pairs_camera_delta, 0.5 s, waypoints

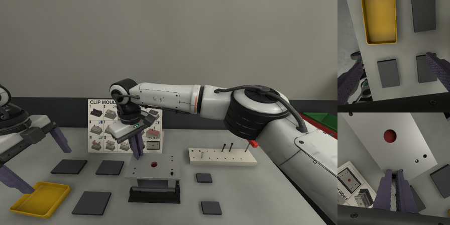R -120 163 446, 0 86 51, -68 38 -62, 9. L -397 181 376, 0 86 52, 3 -52 86, 128. Base. Camera 527, 0 -86 -51

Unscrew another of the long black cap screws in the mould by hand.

R: position x=-1 y=+0 z=+1 rotation rx=+0.1 ry=-52.3 rz=-30.9 grip=-9 | L: position x=+0 y=+0 z=+0 | base forward=+0 left=+0 turn_left=+0.0
